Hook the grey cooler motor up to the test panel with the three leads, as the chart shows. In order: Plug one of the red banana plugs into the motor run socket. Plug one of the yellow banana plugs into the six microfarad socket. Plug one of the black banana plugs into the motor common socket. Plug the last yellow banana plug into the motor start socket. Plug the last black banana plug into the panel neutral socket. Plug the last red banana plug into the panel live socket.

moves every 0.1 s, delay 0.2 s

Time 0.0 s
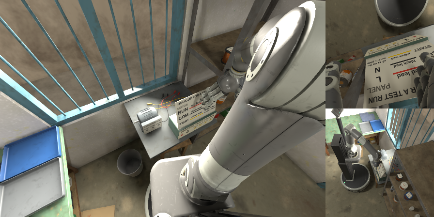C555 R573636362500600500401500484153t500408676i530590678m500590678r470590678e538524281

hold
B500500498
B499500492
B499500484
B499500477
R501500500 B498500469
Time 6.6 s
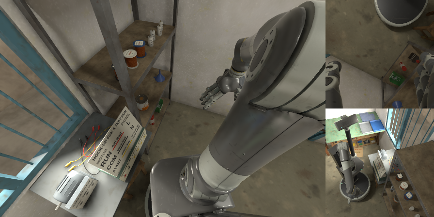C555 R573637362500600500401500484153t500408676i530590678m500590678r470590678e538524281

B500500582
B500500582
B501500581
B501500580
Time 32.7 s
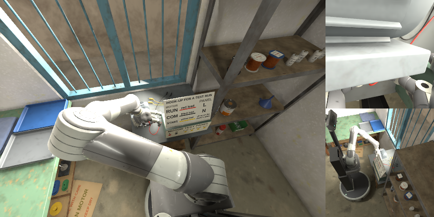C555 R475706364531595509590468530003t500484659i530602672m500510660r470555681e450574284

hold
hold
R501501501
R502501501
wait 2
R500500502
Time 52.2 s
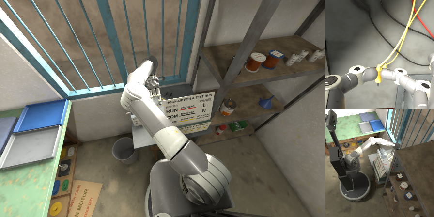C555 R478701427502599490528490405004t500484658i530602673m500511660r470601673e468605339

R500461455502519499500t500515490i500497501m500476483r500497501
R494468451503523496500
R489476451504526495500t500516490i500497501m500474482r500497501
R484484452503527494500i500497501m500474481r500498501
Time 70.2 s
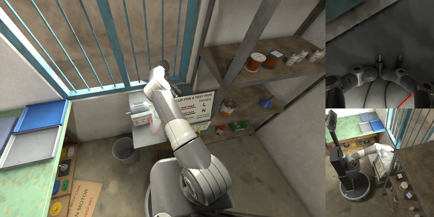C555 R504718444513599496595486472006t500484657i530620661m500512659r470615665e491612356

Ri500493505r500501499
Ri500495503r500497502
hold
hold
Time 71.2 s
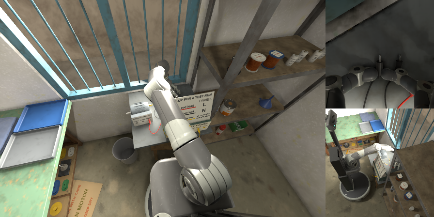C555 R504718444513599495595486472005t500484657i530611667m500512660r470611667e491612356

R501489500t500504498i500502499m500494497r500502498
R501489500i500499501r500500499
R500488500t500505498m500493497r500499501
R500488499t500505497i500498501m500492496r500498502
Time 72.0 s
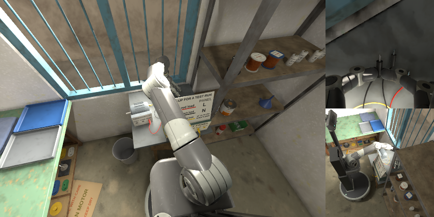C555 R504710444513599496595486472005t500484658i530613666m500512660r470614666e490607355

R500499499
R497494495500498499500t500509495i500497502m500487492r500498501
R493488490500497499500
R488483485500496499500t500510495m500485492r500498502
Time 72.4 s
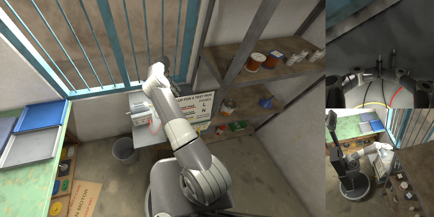C555 R504710444513599495595486472004t500484658i530611668m500512660r470610668e489605354

R485479481499494498500t500510494i500498501m500485491r500498502
R480474475499492497500
R476469469499491496500t500511494i500497502m500483490r500497502
R473465465499489496500
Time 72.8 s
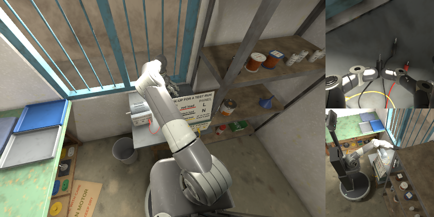C555 R500703438515599496596484478004t500484658i530609669m500512661r470609669e483597349

R471464464498488495500t500512493i500497502m500481489r500497501
R471467461498487494500
R471471458499486494500t500513492i500497501m500480487r500498501
R474474453499485493500
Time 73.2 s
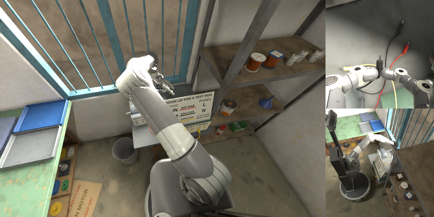C555 R487686421522597500597478497004t500485658i530605671m500512661r470605671e470577328

R478477449500484493500t500514491i500498501m500479486r500498502
R482483446500484493500
R485489443500485492500i500498501m500477485r500497502e488479442
R490496441501486493500
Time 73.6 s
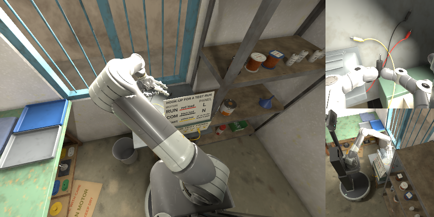C555 R478676402529595506594470517004t500485658i530603672m500512661r470604672e465566310

R493501440501486493500t500515490i500497502m500476484
R494508441501489494500
R491517444502492494500t500516489i500497502m500475482r500498501
R489530452503497492500
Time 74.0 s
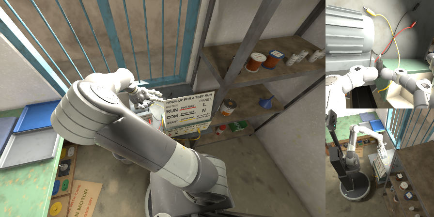C555 R473674373536592517583460538004t500485658i530600674m500512661r470601674e463555279

R487540461503502491500t500517488i500497501m500474481r500497501
R487545477502506492500
R489544491502508493500i500498501r500497501
R493539503501508494500r500497501
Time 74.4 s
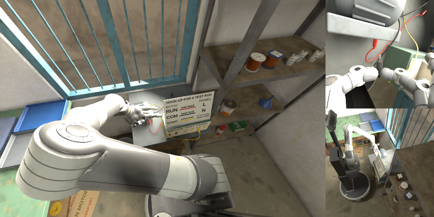C555 R470686355545587522577450539004t500485658i530597675m500512661r470599675e456563266

R495532509501507497500
R497523510501505499500
R498514508501503499500
R499506504500502500500
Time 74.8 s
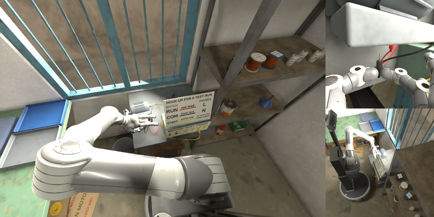C555 R466704355555581518576442527003t500485658i530596676m500511661r470595676e443585269

hold
hold
hold
hold
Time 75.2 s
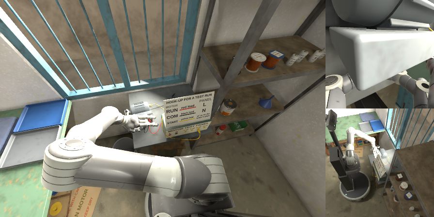C555 R466707357556581517577441525003t500485658i530595676m500511661r470595676e442587271

R500500500
hold
Ri500510494r500509496
Ri500516491r500516491
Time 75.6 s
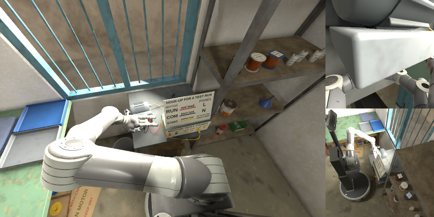C555 R466707357556581517577441525003t500485658i530595676m500511661r470595676e442587271

Ri500516491r500516491
Ri500515490r500515490
Ri500514489r500515489
Ri500513489r500512490
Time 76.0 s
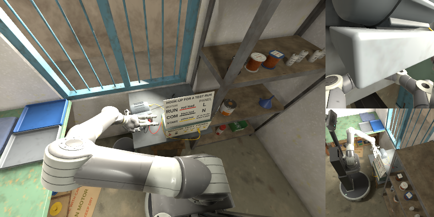C555 R466707357556581517577441525003t500485658i530612667m500511661r470611668e442587271

Rr500509493
hold
hold
hold
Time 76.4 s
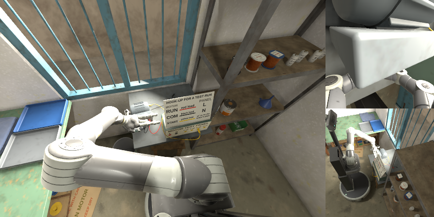C555 R466707357556581517577441525003t500485658i530625657m500511661r470624657e442587271

R500500501
R500501503
R500501504500499500500
R500500505
R499499505
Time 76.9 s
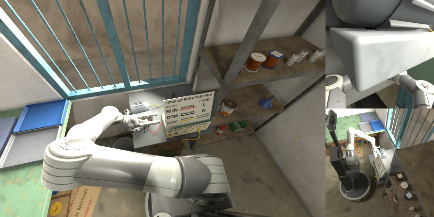C555 R466707357556581517577441525003t500485658i530626655m500511661r470626656e442587272

R499500505
R499500505
R499500505
R499500505
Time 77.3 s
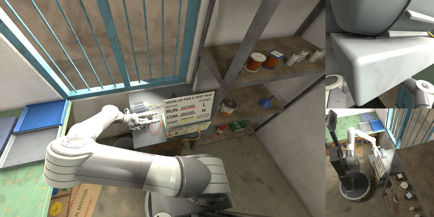C555 R465707359556581518577441526003t500485658i530626655m500511661r470626656e442588273

R499500504
R498499504
R498500505
R498500506
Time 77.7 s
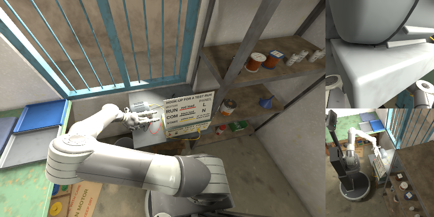C555 R465707361556581517577441526003t500485658i530626655m500511661r470626656e442589274

R498500506
R498500506
R498499507
R497499508
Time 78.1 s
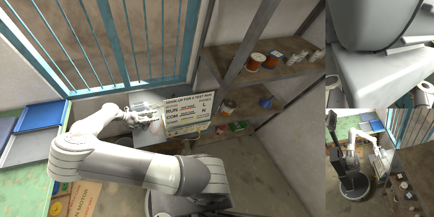C555 R464707363556581517577441526003t500485658i530626655m500511661r470626656e442589276

R497500509
R498500508
R497499508
R497499510
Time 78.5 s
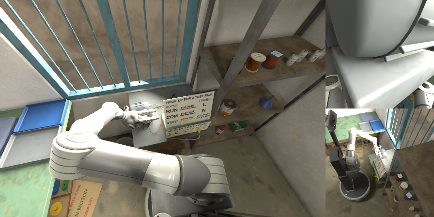C555 R464707365556581517577441526003t500485658i530626655m500511661r470626656e441590278

R496499511
R500501500500500500500
hold
hold
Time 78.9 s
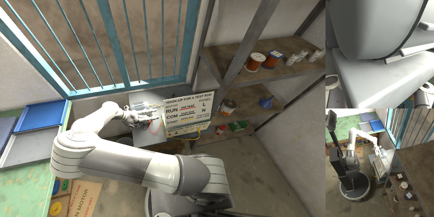C555 R463707366556581517577441526003t500485658i530626655m500512661r470626656e441590278

hold
hold
R500500500t500510494m500483490
R500499500t500502499m500497499
Rt500499500m500501500
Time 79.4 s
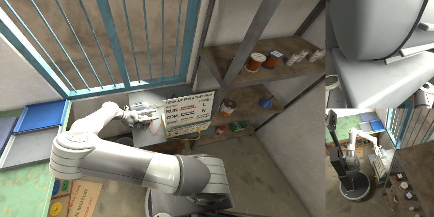C555 R464707365556581517577441526003t500485658i530626655m500512661r470626656e442590277

R499498499t500497500m500502500
R497494497t500496500m500503500
R494489495t500494500m500507500
R491484492i500499501m500507500r500499501
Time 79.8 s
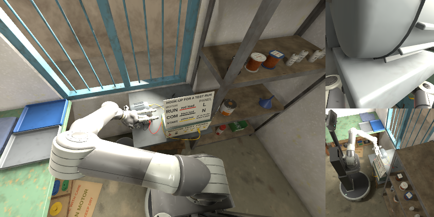C555 R463706364556581517577441526008t500483658i530626655m500514661r470626656e442589276

R489482491m500505499
R493488494m500502499
hold
R500500500
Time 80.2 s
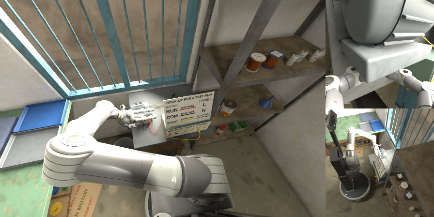C555 R459700361556581517577441526018t500479658i530625656m500520660r470626656e443585273

hold
hold
hold
R503496499500497501500t500498500m500501500
R507490498500493503500
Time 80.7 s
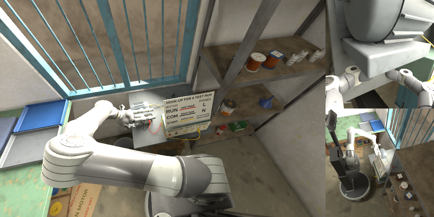C555 R459699361556581517577441526019t500478658i530625656m500520660r470625656e443585273

R511484497499490504500m500501500
R515480498499486505500
R519476503498481507500
R522473509497478509500
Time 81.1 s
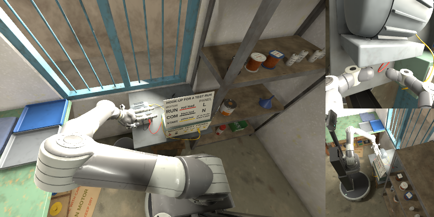C555 R462694360550584523576445536021t500477658i530625656m500521660r470625656e449573269

R522474517496476509500
R520477524495475508500
R516482528495477507500e545464535
R514487529494479507500e539475535
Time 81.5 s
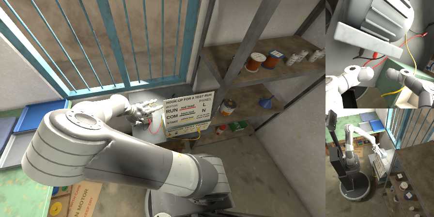C555 R470685365531590531566456560022t500477658i530625656m500521660r470625656e462554273

R512491529494480506500e535483536
R510495529495481505500e530489537
R509499529495482505500e526495536
R508503529494483504500e522501537
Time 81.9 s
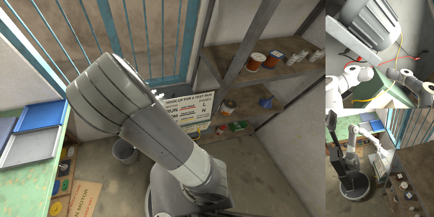C555 R476678379509595530542469585022t500476658i530625656m500521660r470625656e483541293

R508508530494482504500e518507539
R508512530494482504500e513512540
R506520530494481503500e511519544
R502530531494479503500e511526550
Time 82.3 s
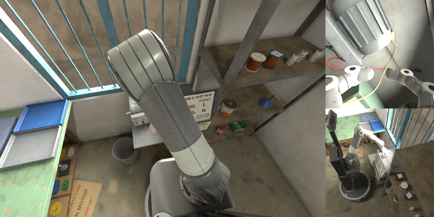C555 R479680391499597523521478595022t500476658i530625656m500521660r470625656e489542306

R498538531494478502500e513533553
R492543529494479501500
R487545524494482501500
R484538518496486501500
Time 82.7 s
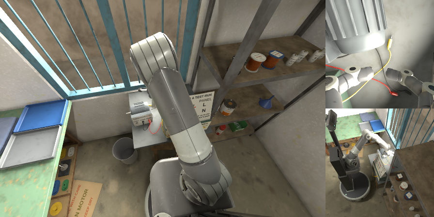C555 R479695406490599510485489598022t500476658i530625656m500521660r470625656e493559332

R486528512497490500500
R489519507498494500500
R491513505499496500500
R496506503
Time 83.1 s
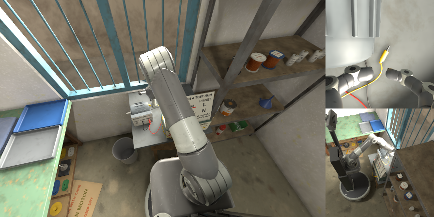C555 R473709413489599501466496594022t500476658i530625656m500521660r470625656e492573343

R499502501
hold
R500500499
R500500499
